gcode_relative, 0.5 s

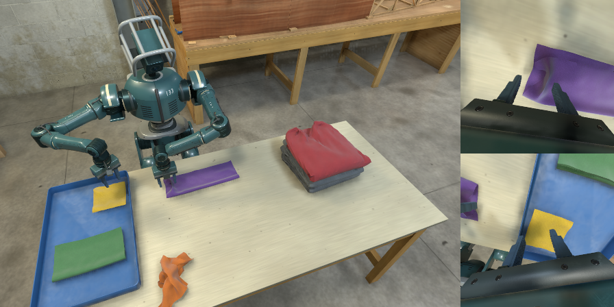R 378 -283 966, 0 0 -100, 50 -86 0, 50. L 364 -47 846, 0 0 -100, -6 100 0, 63. Base. Camera 1320 -39 1938, -68 23 -70, 32 95 0

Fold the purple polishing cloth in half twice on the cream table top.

T2 G91 G1 X-7.9 Y-1.0 Z0.1 A0.5 B-0.1 C0.0 S22.6
